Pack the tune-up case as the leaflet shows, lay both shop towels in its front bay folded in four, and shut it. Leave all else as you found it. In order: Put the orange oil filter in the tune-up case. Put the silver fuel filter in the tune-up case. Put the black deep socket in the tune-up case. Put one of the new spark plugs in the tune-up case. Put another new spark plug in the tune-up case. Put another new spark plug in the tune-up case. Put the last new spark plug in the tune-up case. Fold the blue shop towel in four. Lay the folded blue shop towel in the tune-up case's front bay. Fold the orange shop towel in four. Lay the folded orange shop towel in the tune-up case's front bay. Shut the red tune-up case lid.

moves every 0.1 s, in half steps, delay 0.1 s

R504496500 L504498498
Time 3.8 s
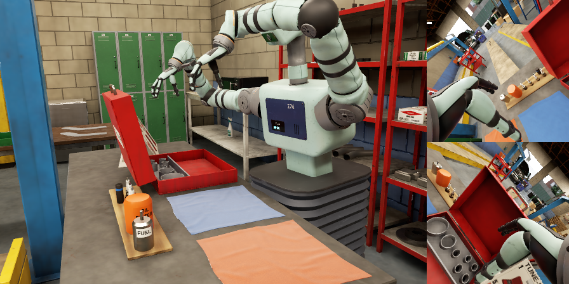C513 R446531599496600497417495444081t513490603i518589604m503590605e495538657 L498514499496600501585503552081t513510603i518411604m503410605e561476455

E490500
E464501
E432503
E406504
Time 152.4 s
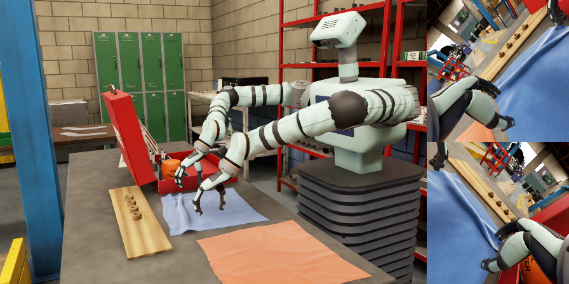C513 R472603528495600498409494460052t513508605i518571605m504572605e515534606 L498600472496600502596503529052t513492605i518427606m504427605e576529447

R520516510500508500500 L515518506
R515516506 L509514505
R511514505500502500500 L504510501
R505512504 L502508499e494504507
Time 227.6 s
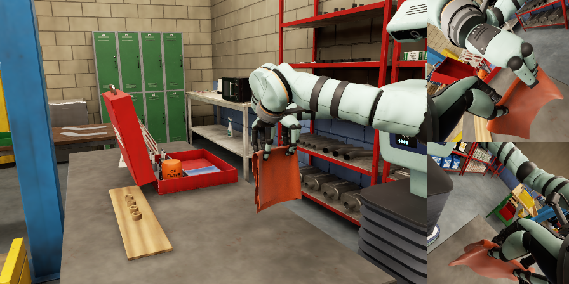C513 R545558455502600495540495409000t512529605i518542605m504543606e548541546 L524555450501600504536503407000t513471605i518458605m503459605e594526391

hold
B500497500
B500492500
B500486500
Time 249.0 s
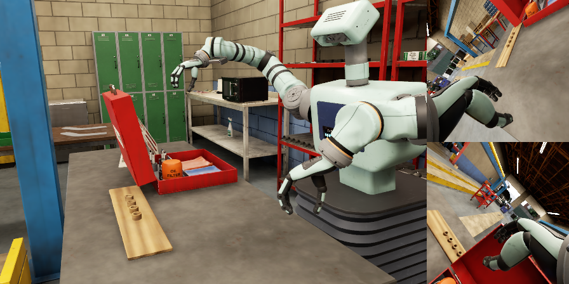C513 R467519549469592478427462444040t513513604i518565605m503566606e556499619 L542570402497600504597503478038t513486605i518435605m503435605e631518373

E399444
E387438
E392441
E415453
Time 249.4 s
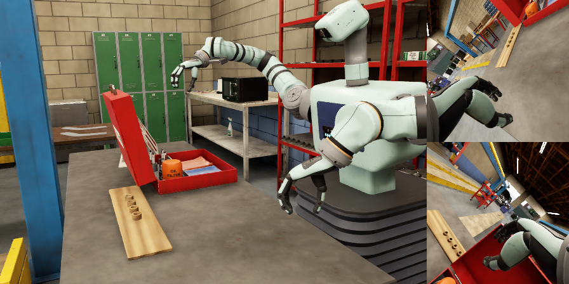C513 R467519549469592478427462444040t513513604i518565605m503566606e556499619 L542570402497600503597503478038t513486605i518435605m503435605e631518373

E448472
hold
hold
hold
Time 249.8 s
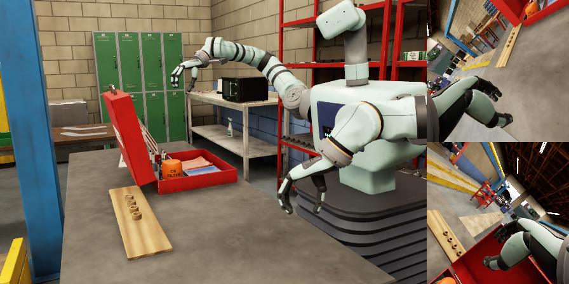C513 R467519549469592478427462444040t513513604i518565605m503566606e556499619 L542570402497600503597503478038t513486605i518435605m503435605e631518373

hold
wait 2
R495492504t500501501i500499500m500499500
R485484506500502500500t500505500i500497500m500498500
R475478509499506503500t500503500i500498500
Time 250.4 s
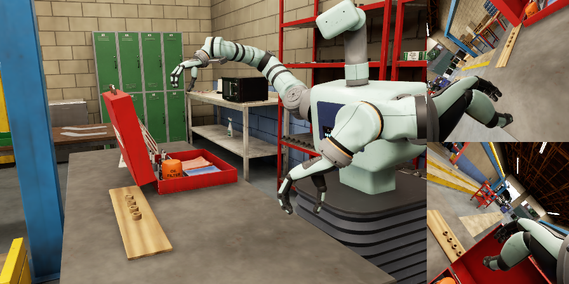C513 R466519549469592478427462444040t513513604i518565605m503566606e555499619 L542570402497600503597503478038t513486605i518435605m503435605e631518373

R464472513499508503500t500504500i500497500m500498500
R453468518499508503500t500499500i501500500e406592495
R442466523499510503500t500499500i500501500
R437466521499510503500t500499500i500501500
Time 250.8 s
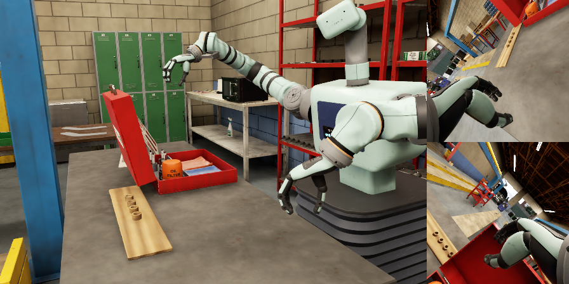C513 R458513552467592479424460448034t513517604i518562605m503563605e542512619 L542570402497600503597503478038t513486605i518435605m503435605e631518373

R436468519499510503500
R436472519500510504500
R436478519502510504500
R441484519502508504500
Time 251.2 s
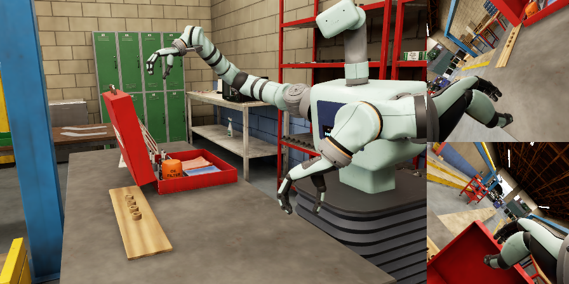C513 R443507557465591480421459454035t513515604i518563605m503563605e527519611 L542570402497600503597503478038t513486605i518435605m503435605e631518373

R445490520500508504500
R449494523500508504500
R454494525500506504500
R454494525500506504500
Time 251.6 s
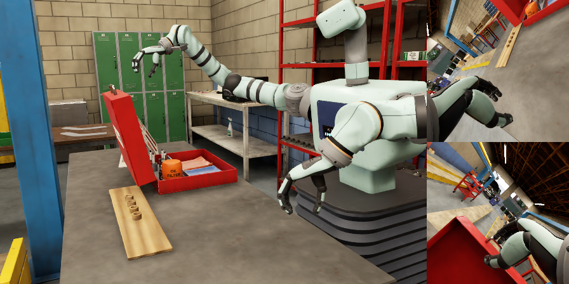C513 R430505562463591482419458458035t513515604i518563605m503563605e519520603 L542570402497600503597503478038t513486605i518435605m503435605e631518373

R454496525502506504500
R453496523502506504500
R452494521
R455494513499504503500
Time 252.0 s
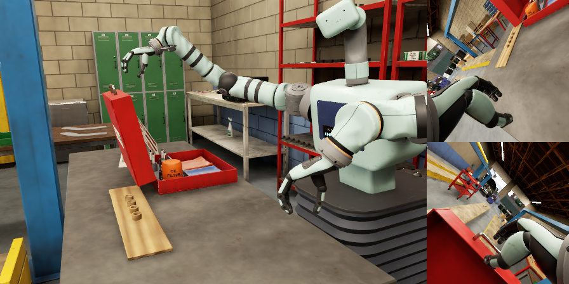C513 R419505568461590483418457461035t513515604i518563605m503563605e514519595 L542570402497600503597503478038t513486605i518435605m503435605e631518373

R460496504
R469496498
R478496494502502504500
R484498494
